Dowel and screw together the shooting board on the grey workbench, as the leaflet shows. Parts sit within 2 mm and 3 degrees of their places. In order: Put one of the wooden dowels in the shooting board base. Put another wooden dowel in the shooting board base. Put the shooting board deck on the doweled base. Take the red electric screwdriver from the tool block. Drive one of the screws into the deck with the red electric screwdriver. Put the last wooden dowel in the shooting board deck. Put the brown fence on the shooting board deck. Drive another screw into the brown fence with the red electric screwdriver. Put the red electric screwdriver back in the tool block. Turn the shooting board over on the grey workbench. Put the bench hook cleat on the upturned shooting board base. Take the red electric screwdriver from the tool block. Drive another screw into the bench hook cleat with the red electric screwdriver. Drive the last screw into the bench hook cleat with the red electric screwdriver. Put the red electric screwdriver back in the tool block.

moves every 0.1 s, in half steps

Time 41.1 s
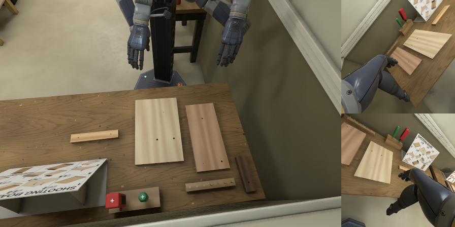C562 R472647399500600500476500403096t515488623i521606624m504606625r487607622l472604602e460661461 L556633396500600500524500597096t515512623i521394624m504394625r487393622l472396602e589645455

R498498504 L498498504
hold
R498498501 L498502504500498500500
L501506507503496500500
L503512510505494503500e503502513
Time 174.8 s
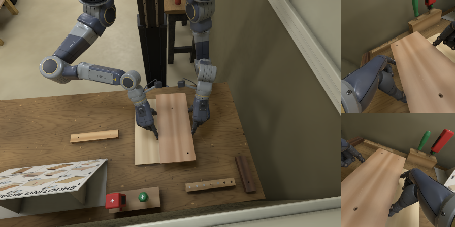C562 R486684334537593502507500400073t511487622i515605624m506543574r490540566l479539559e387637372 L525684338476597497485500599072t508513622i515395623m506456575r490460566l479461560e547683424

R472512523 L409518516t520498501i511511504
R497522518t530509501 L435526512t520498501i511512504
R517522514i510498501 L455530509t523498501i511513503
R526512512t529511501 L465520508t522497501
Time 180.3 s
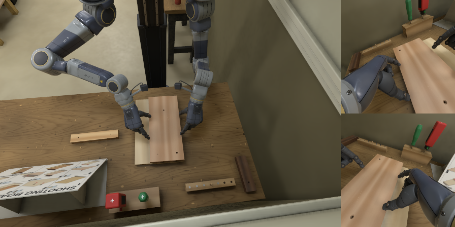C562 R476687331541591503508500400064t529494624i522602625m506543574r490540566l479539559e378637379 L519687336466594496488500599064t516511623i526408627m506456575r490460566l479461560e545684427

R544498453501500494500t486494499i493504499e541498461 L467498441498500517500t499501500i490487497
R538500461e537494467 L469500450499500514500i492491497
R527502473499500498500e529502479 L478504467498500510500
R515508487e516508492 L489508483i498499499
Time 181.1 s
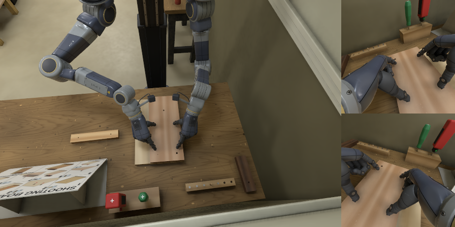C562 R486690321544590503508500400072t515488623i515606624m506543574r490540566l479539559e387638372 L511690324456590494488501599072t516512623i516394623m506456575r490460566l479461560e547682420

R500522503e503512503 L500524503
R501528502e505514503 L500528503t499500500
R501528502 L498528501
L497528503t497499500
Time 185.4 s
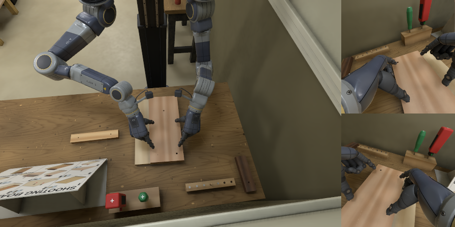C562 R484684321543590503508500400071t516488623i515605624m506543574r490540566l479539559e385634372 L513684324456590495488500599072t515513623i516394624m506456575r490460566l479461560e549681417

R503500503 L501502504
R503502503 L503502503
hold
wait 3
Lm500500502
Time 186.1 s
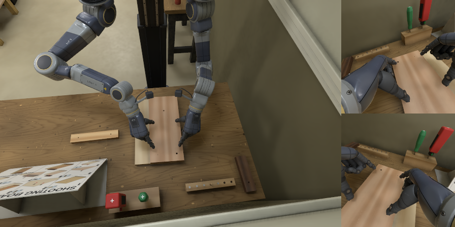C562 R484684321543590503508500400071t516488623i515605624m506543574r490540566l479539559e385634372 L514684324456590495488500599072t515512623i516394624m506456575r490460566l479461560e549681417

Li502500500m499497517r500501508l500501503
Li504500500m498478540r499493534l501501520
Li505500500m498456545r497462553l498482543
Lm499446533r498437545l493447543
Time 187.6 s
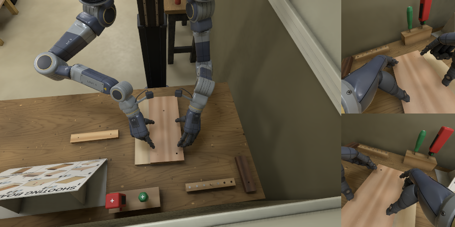C562 R484684321544590503508500400071t516488623i515605624m506543574r490540566l479539559e385634372 L514684324456590495488500599096t515512623i521395624m504394625r488394621l472396602e549681417

R498484523 L500462503
R499480530 L500442503
R497478534 L500428503
R497474537e489488506 L500418503e523464447
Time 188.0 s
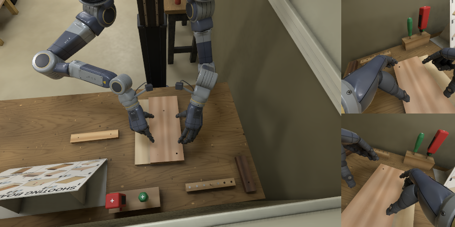C562 R483679328544590503508500400071t516488623i515605624m506543574r490540566l479539559e383634373 L513670325456590495488500599096t515512623i521395624m504394625r488394621l472396602e551678410

R496474539e490486503 L500414503e525458443
R497476537 L501422502
R499480530 L501434502
R501486523 L501452502
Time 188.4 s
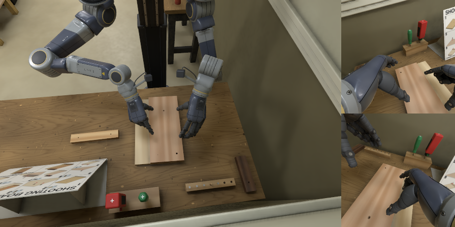C562 R483675335544590503508500400071t516488623i515605624m506543574r490540566l479539559e381632374 L514654324456590495488500599096t515512623i521395624m504394625r488394621l472396602e555669399

R498490517 L500468503
R498494510 L500484503
hold
hold
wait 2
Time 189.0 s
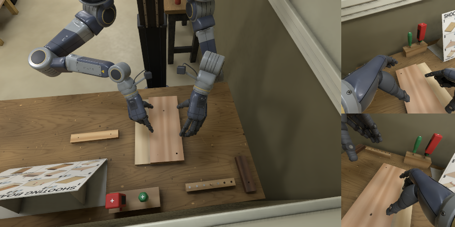C562 R483674336544590503508500400071t516488623i515605624m506543574r490540566l479539559e380632375 L514652325456590495488500599096t515512623i521395624m504394625r488394621l472396602e556667396

B504496500
B513488501
R499500498 L496500498 B524478502
B534469503
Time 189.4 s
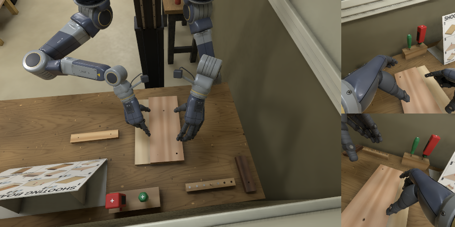C562 R480673331543590503508499400071t516488623i515605624m506543574r490540566l479539559e376632368 L511651320456589494488500599096t515512623i521395624m504394625r488394621l472396602e552667391

B540464503
B542461503
B542461503
B539465503
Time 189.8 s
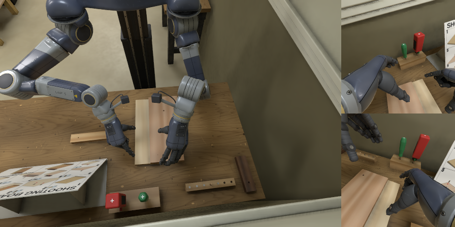C562 R464674307544590504509500400071t516488623i515605624m506543574r490540566l479539559e363632347 L494652296456590494487500599096t515512623i521395624m504394625r488394621l472396602e538667371

B532471503
B524478502
B514487501
hold
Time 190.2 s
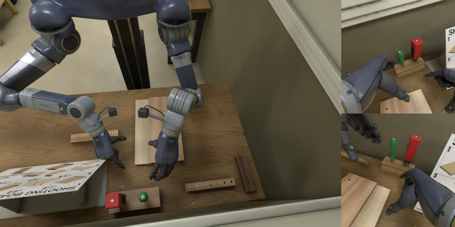C562 R457674297544590505510500401071t516488623i515605624m506543574r490540566l479539559e355632334 L488652286456590494486500599096t515512623i521395624m504394625r488394621l472396602e530667360

hold
hold
hold
hold
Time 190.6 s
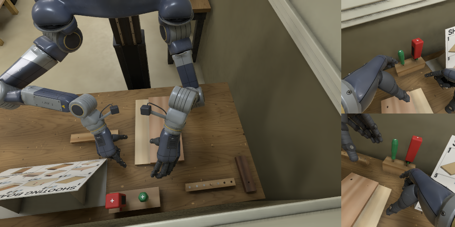C562 R458674298543590504510500400071t516488623i515605624m506543574r490540566l479539559e355632335 L489652287456590494486500599096t515512623i521395624m504394625r488394621l472396602e530667360

hold
hold
hold
hold
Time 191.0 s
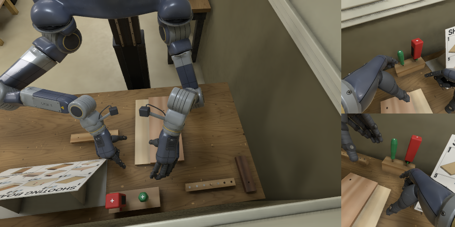C562 R458674298543590504510500400071t516488623i515605624m506543574r490540566l479539559e355632335 L489652287456590494486500599096t515512623i521395624m504394625r488394621l472396602e530667360

hold
hold
hold
hold
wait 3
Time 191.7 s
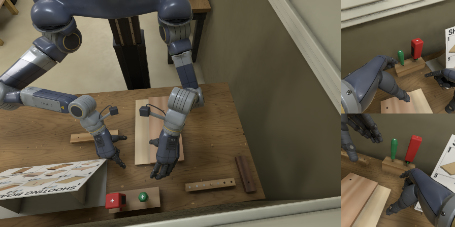C562 R458674298543590504510500400071t516488623i515605624m506543574r490540566l479539559e355632335 L489652287456590494486500599096t515512623i521395624m504394625r488394621l472396602e530667360

hold
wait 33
R500498510494496499500 L496488498500500497500t500498501i500504501m500503500r500503500l500502501
R501498517488492502500 L492476494499500493500t500495501i500507501m500505500r500506500l500503502
R500498526481488502500 L486468486501500489500i500507501m500505500
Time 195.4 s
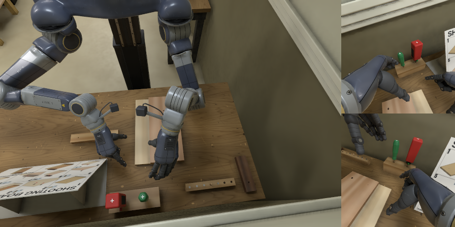C562 R458674300543590501514494401071t516488623i515605624m506543574r490540566l479539559e354632336 L488649285459591494486500599096t515510624i521400625m504397625r488398621l472398603e530665357

R501498533476484502500 L478468479503498487500t500494501m500506500r500505500
R499498537473482502500 L466474468501498486500t500489503i500506502m500503501l500503502
R499498540471482503500e484514524 L457478460502500483500t500498500i500500501m500503500l500502501
R499498540470482504500 L453482456502500483500t500493502i500505501m500502500l500502501
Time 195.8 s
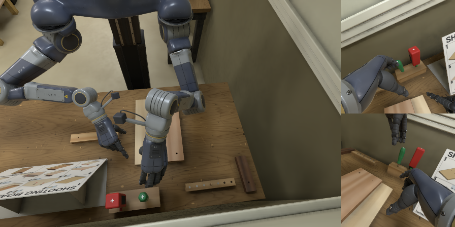C562 R458673307542590487528474407071t516488623i515605624m506543574r490540566l479539559e350636340 L480643277471596496486500599084t515502626i521404626m504402625r488401621l472401605e527654346

R500498541471480503500 L453484453502498483500t501484502i500510501m500506500
R502500543471480503500 L455486452502498483500t500503499i500498499m500499500
R502500543470480504500 L456484453500500482500t500497500i500499500m500502500
R500498541468480503500 L457484455500500482500t500512497i500492499m500497500
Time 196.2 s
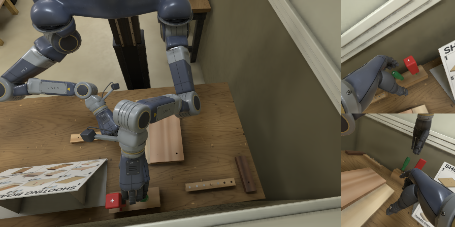C562 R458673316542586473542455421071t516488623i515605624m506543574r490540566l479539559e346641348 L471640266484599498485499599078t515498626i521405626m504404625r488401621l472401605e518642337

R502498540470480501500e479512538 L457486455500498484500i500496499
R502500540471480503500e481508537 L457488455500498484500
R502500540473480505500 L460488458500500484500
R502498534476484502500 L468492467500500487500
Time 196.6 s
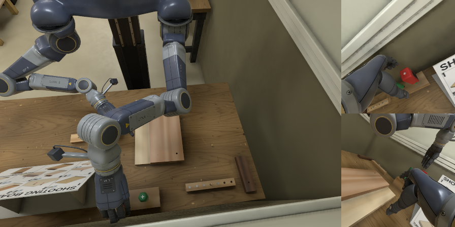C562 R458673323546580461553441440071t516488623i515605624m506543574r490540566l479539559e342644357 L462638256496600500484500599088t515505624i521402625m504402625r488401621l472401605e507630331

R503498529480486501500 L475498476500498490500
R504500520486490501500 L487506485
R503500513491494502500 L498514494499500498500
L503512500
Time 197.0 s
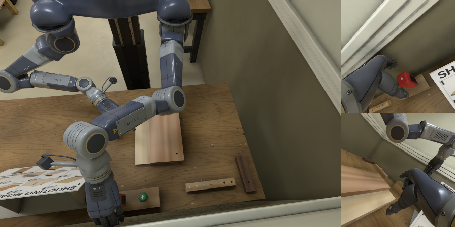C562 R458672327548576457557436449071t516488623i515605624m506543574r490540566l479539559e340646363 L459640253500600500484500599088t515505624i521402625m504402625r488401621l472401605e502626331

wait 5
L503498503
hold
hold
hold
hold
L503498503
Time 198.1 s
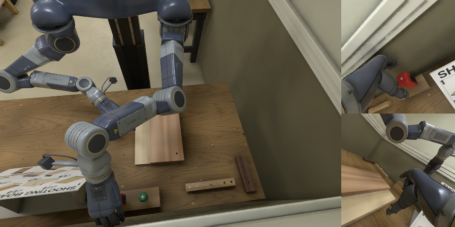C562 R458672327548577457557436449071t516488623i515605624m506543574r490540566l479539559e340645363 L460640253500600500484500599088t515505624i521402625m504402625r488401621l472401605e502627331

L503504503
L500522503
L497540503
L500552503
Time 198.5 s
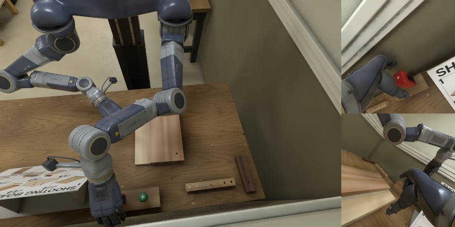C562 R458672327548577457557436449071t516488623i515605624m506543574r490540566l479539559e340646363 L459646253500600500484500599088t515505624i521402625m504402625r488401621l472401605e502630331

L504558502e512530508
L505558503e512530508
L504554505500502500500e508530509
L503544503e504524507
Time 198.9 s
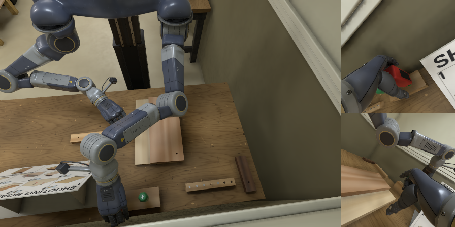C562 R458672327548577457557436449071t516488623i515605624m506543574r490540566l479539559e340645363 L459659253500600500485500599088t515505624i521402625m504402625r488401621l472401605e505637334

L501528502
L501514502
hold
hold
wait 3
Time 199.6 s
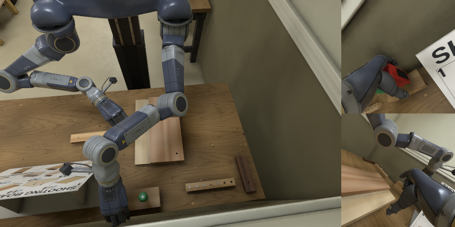C562 R458672327548577457557436449071t516488623i515605624m506543574r490540566l479539559e340645363 L459662253500600500485500599088t515505624i521402625m504402625r488401621l472401605e505639334

Lt500498500i500502500m500501500r500502500l500499500
Lt500495500i500506500m500505500r500506500l500502501
Lt500495500
Lt500495500i500506500m500505500r500506500l500505502
Lt500495500i500506500m500505500r500506500l500505502
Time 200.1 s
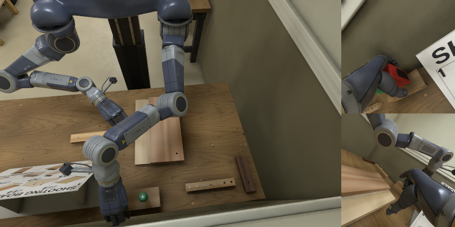C562 R458672327548577457557436449071t516488623i515605624m506543574r490540566l479539559e340645363 L459662253500600500485500599076t515499624i521409625m504407625r488408621l472406607e505639334

Lt500495500i500506500m500505500r500505500l500505502
Lt500495500i500506500m500505500r500505500l500506501
Lt500495500i500506500m500505500r500505500
Lt500495500i500505500m500505500r500505500l500503500
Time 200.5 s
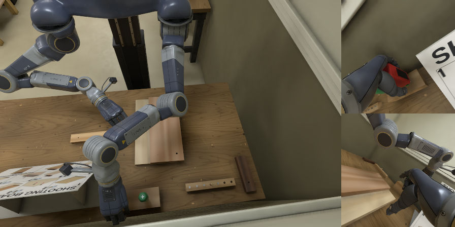C562 R458672327548577457557436449071t516488623i515605624m506543574r490540566l479539559e340645363 L459662253500600500485500599065t515494624i521415625m504413625r488414621l473415610e505639334

Lt500495500i500505500m500505500r500505500l499499499
Lt500495500i500505500m500505500r500505500l499497498
Lt500495500i500505500m500505500r500505500l499497498
Lt500496500i500505500m500505500r500505500l499493498
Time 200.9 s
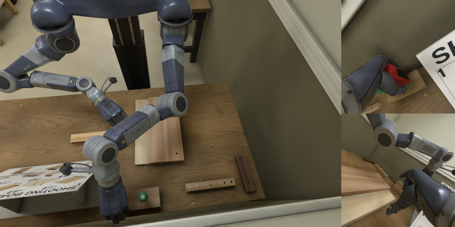C562 R458672327548577457557436449071t516488623i515605624m506543574r490540566l479539559e340645363 L459662253500600500485500599051t515487624i521422625m504420626r488421621l473417611e505639334

Lt500496500i500505500m500505500r500505500l499492498
Lt500496500i500505500m500505500r500505500
Lt500496500i500505500m500505500r500505500
Lt500496500i500505500m500505500r500505500
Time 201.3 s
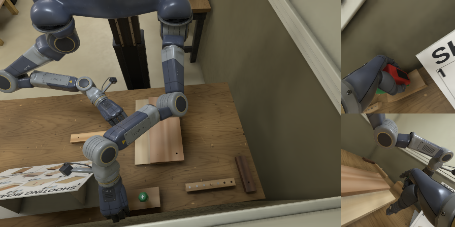C562 R458672327548577457557436449071t516488623i515605624m506543574r490540566l479539559e340645363 L459662253500600500485500599041t515483624i521428625m504426626r488427621l472410609e505639334

Lt500496500i500504500m500505500r500505500
Lt500501500i500499500m500505500r500505500
Lm500503500r500505500
Lt500486498i500507499m500503499r500501500
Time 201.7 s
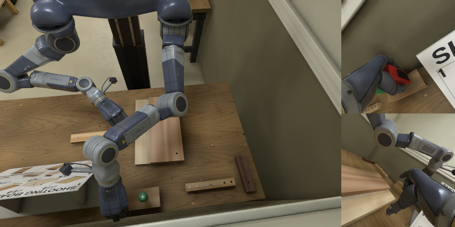C562 R458672327548577457557436449071t516488623i515605624m506543574r490540566l479539559e340645363 L459662253500600500485500599041t516485625i521428625m504429626r488431622l472410609e505639334

Lt502467491i500517496m500507497r500503499l500501500
L501498504t502464489i500518495m500508497r500504499
L501488504t503465489i499519494m500511496l500502501
L500472503t502465489i499520494l500503501
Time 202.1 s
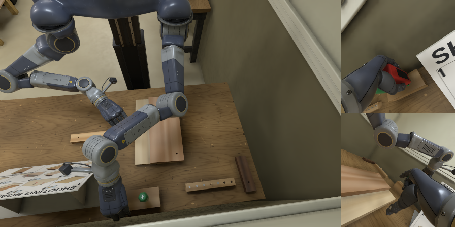C562 R458673327548577457557436449071t516488623i515605624m506543574r490540566l479539559e340645363 L459662253500600500484500599036t516480624i521429625m504429625r487431622l472411609e505639334

L500456503t503462487i499523493m500512496r501506498
L501448502t503458484i500525492m501513496r501506498l501501500
L503438503t504454481i500527491m501514495r501507498
L503432503t503454480r500506499l501500500
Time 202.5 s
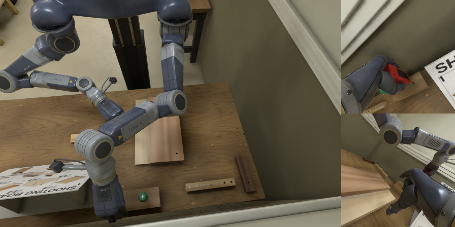C562 R458672327548577457557436449071t516488623i515605624m506543574r490540566l479539559e340645363 L459651253500600500485500599036t516480624i521430625m504430625r488431621l473413610e504633332

L501440504l500501500
L500452503
L501470502
L503486503r501507498l500501500
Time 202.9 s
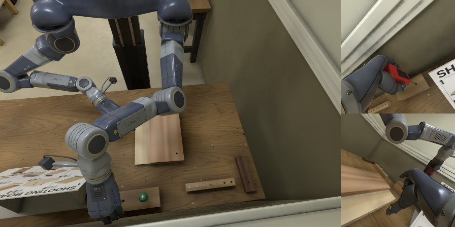C562 R458672327548577457557436449071t516488623i515605624m506543574r490540566l479539559e340645363 L459641253500600500485500599035t516480624i522429626m504429626r487432622l473414610e502627331

hold
hold
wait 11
Lt502455481i498527490r501507498
hold
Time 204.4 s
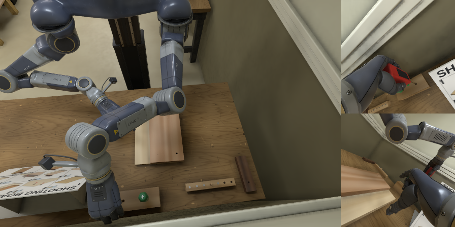C562 R458672327548577457557436449071t516488623i515605624m506543574r490540566l479539559e340645363 L459641253500600500485500599035t516480624i522430626m505429626r487432622l473415610e502627331

hold
hold
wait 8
Lt501455481
L505490503
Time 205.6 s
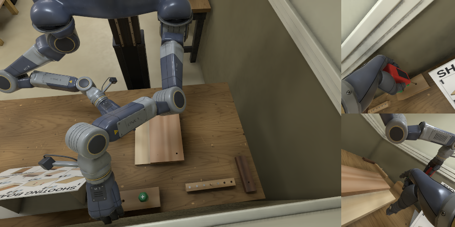C562 R458672327548577457557436449071t516488623i515605624m506543574r490540566l479539559e340645363 L459641253500600500485500599035t516480624i520429626m504429625r487432622l473415610e502627331

L512472505500504500500
L523452512500510500500
L539440525500516500500e539482497
L553442539500518500500
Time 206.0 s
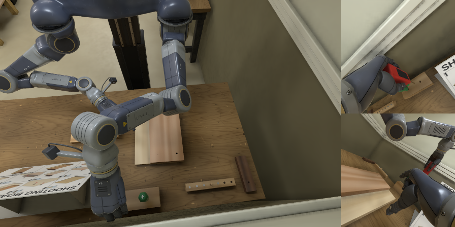C562 R458673327548577457557436449071t516488623i515605624m506543574r490540566l479539559e340646363 L465631256500600500493500600035t516480624i520430625m504429625r487432622l473415610e506624330

L564462556500520500500
L569484570500522500500
L568502579500520500500
L569508580501518502500
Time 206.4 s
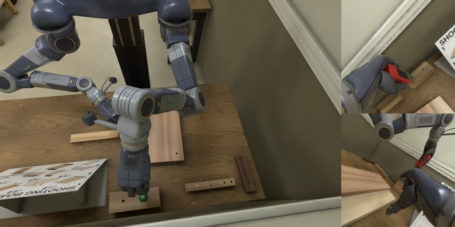C562 R458672327548577457557436449071t516488623i515605624m506543574r490540566l479539559e340645363 L480629272500600499508501600035t516480624i520430625m504429625r487432622l473415610e521632334

L572512578503520500500
L576512572502520499500e565542537
L584514563500520500500e579530546
L592514551501522502500e598514556
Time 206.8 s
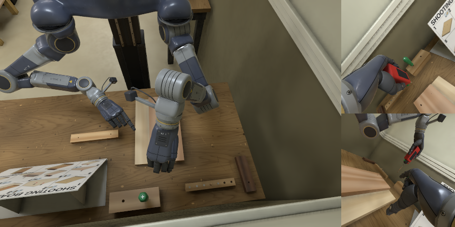C562 R458672327548577457557436449071t516488623i515605624m506543574r490540566l479539559e340645363 L497632286500600498524502597035t515480624i520430625m504429625r487432622l473415610e536641342

L599514535503524500500e603500565
L602514517503524500500e582500562
L601516500500522500500e554506549
L598518484500520500500t501455481e534506534
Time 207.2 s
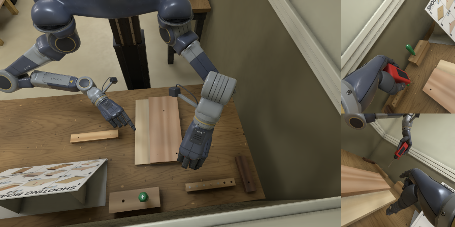C562 R458673327548577457557436449071t516488623i515605624m506543574r490540566l479539559e340646363 L519636288499600499540501592035t515480624i520430625m504429625r487432622l473415610e554643356

L594514472500518500500e522496521
L592510463500518500500e518484509
L593510459500518500500e516474500
L591510459499518498500e512466493
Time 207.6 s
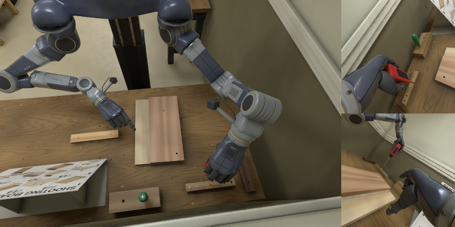C562 R458673327548577457557436449071t516488623i515605624m506543574r490540566l479539559e340646363 L540640280499600500553501585035t515480624i520430625m504429625r487431622l473415610e558640358

L580512462499518498500
L566518466499516498500
L545526479499510498500
L525532490
